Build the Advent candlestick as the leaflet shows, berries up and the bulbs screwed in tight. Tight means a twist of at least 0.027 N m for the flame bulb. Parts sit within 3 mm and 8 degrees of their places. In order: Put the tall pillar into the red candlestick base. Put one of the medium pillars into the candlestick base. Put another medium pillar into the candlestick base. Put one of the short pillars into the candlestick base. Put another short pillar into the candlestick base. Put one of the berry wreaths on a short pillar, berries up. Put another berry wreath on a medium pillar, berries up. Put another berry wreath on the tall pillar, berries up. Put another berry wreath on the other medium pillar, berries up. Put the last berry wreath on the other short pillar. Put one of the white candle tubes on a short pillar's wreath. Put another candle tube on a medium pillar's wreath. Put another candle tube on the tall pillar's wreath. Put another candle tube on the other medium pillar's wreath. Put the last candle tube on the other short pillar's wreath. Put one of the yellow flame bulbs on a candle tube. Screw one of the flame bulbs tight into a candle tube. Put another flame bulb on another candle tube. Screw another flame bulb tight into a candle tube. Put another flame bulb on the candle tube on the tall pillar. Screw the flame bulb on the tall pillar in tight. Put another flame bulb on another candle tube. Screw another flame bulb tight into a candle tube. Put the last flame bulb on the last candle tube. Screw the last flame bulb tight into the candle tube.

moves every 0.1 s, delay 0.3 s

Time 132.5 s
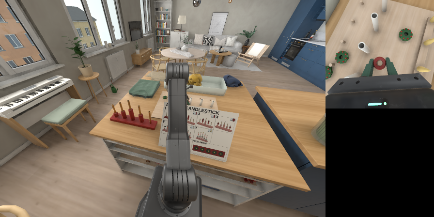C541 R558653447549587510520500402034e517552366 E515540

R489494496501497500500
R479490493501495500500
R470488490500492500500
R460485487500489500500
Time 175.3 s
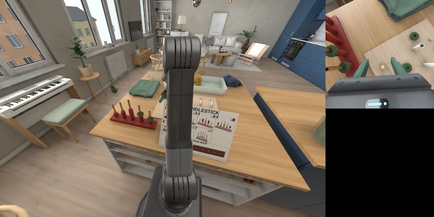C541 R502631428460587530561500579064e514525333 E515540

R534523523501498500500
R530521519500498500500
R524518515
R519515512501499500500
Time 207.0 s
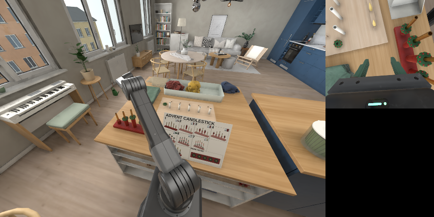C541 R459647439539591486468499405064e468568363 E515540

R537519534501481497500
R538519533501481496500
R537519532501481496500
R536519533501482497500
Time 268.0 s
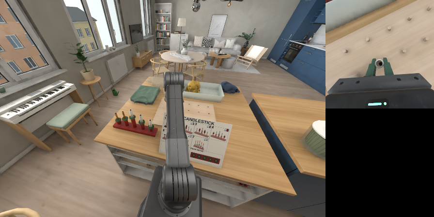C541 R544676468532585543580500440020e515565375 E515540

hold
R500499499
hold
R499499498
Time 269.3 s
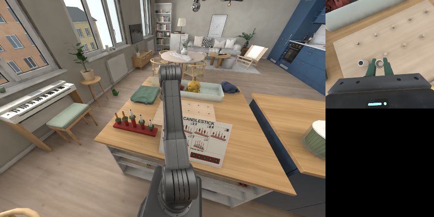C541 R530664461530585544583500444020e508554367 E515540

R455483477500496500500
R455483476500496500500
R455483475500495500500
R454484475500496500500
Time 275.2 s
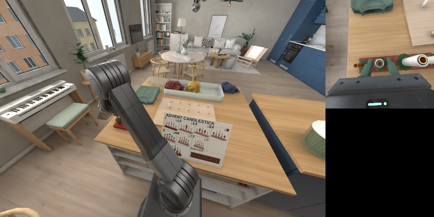C541 R424652408513585551597500475040e461540328 E515540

R501493499
R502485499
R504472500
R507463503
R519463512500501500500
R531471522500502500500
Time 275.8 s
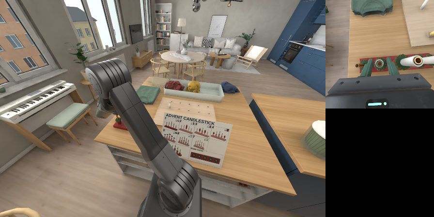C541 R424646408513585551597500475040e463537326 E515540

R540487528500503500500
R543501529
R544509529500502500500
R545511529501503500500
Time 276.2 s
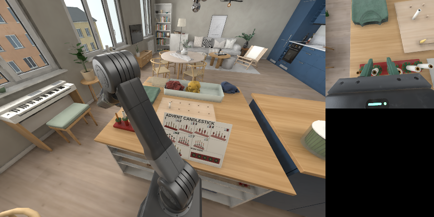C541 R435634417514585551596500473040e472532327 E515540

R545512528
R545513527500502500500
R545514528500502500500
R544514529501503500500
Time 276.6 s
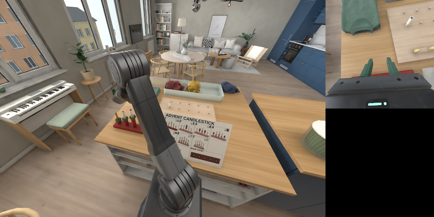C541 R452639428516585550595500470040e477534333 E515540

R544514528
R545514528500502499500
R546513528500503500500
R545513528
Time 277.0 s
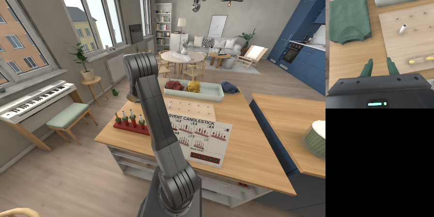C541 R470645441517585550594500467040e483537343 E515540

R544514527501502500500
R543515528501502499500
R543515529501502499500
R543515528500503500500
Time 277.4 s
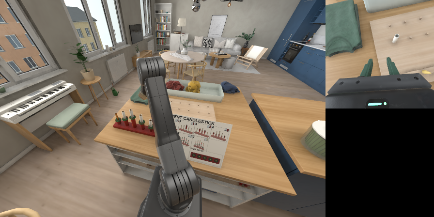C541 R490652453519585549593500464040e490543353 E515540

R540513526
R536511523501502500500
R530512517
R522512512500501500500
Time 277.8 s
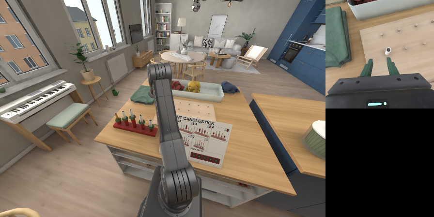C541 R508659466521585548592500460040e497552364 E515540

R512511506
R504510501
R500506499
hold
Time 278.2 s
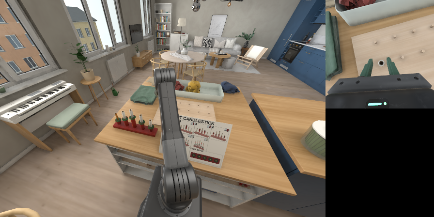C541 R519664474522585548591500459040e503560371 E515540

hold
R501499498
hold
hold
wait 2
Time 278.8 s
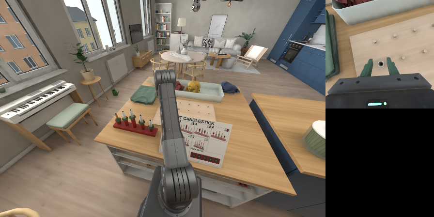C541 R519667474522585548591500459040e504562372 E515540

R500499499
hold
hold
R500499498
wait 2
R501506499
R501513499
R502522499
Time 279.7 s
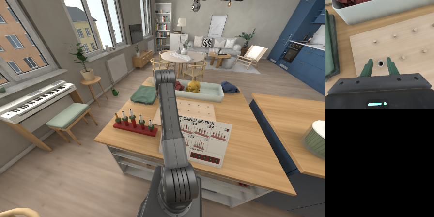C541 R519667474522585548591500459040e503562372 E515540

R502525498
R502522498
R501512499
R501505499
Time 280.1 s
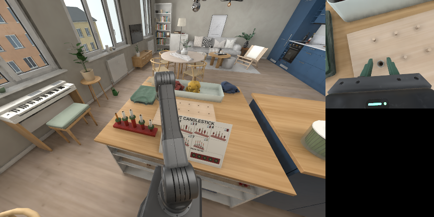C541 R519674474522585548591500459040e503565374 E515540

hold
hold
R500499499501500500472
hold
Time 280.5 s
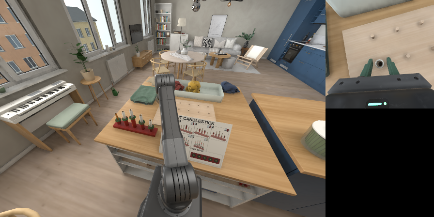C541 R519679474522585548591500459040e504569377 E515540

R500499499500500500500
hold
hold
hold
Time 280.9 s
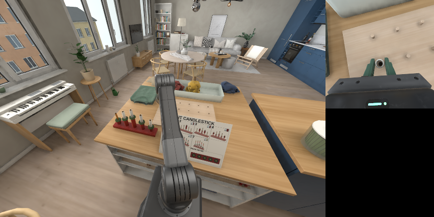C541 R519679474522585548591500459021e504569377 E515540

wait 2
R501495499
R501490498
R501482498
R500477498
R500479498
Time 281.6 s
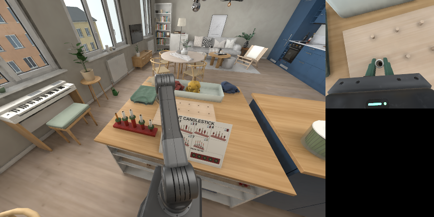C541 R519678474522585548591500459021e504569376 E515540

R500485498
R501492499
hold
R501499499
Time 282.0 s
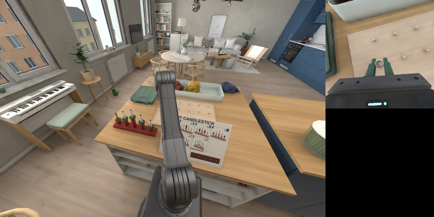C541 R519670473522585548591500459021e504564374 E515540

hold
R499499498
R495497496
R488495493
R476492487500499500500
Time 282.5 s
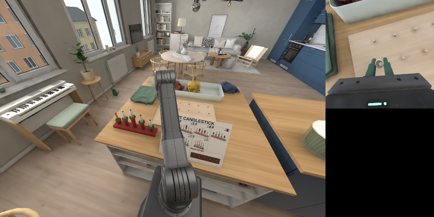C541 R519669473522585548591500459021e504563373 E515540

R465489481500498500500
R459485478500498500500
R456484476500498500500
R454484475500498500500
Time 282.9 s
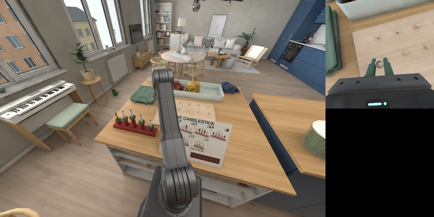C541 R511667469521585548591500460021e501560371 E515540

R454484474500498500500
R453483474500498501500
R453482474500498501500
R453483474499498500500
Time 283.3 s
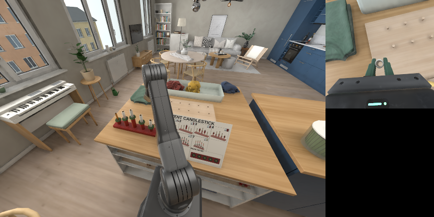C541 R492660459520585549593500462021e492552363 E515540

R454483474499498500500
R454484474500498500500
R455484474500498500500
R454484475500498500500
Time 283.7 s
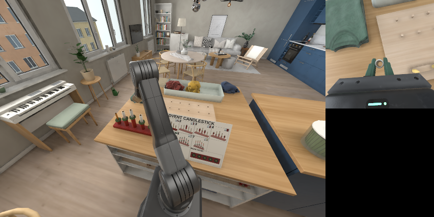C541 R472653448519585550594500465021e483546353 E515540

R454484475500498500500
R454484475500498501500
R454484475500498501500
R453486475500498500500
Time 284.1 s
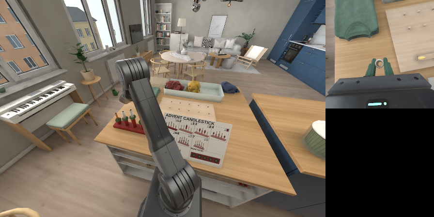C541 R452647437517585550595500468021e475542344 E515540

R452489474500497500500
R453492474
R454493474500498500500
R458495476500498500500
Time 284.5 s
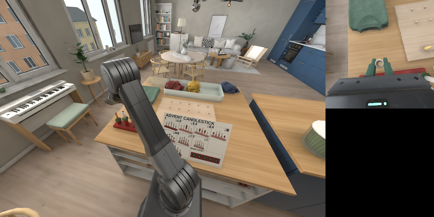C541 R432641427516585551596500471021e467540336 E515540

R464497478500498500500
R473501484
R482505489
R491508495
